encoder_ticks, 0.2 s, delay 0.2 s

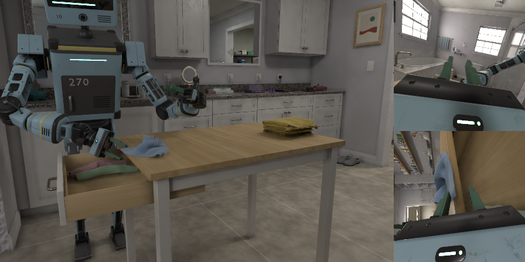R joints 71 20 -82 81 -30 -21 -25, 588 49 749, 70 64 -30, 1 -43 -90, 43. L joints 40 26 12 90 -50 76 -76, 519 290 996, 32 -88 34, -94 -34 0, 30. Torso joints 406. Base. Camera 1630 -150 1017, -87 45 -18, 46 89 -1
2854,2272,1113,2967,1703,1813,1769,43,2501,2348,2180,3072,1480,2910,1188,30,406,0,0,2048

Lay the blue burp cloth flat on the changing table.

2862,2277,1104,2971,1716,1809,1765,36,2502,2348,2179,3071,1479,2910,1188,30,406,0,0,2048
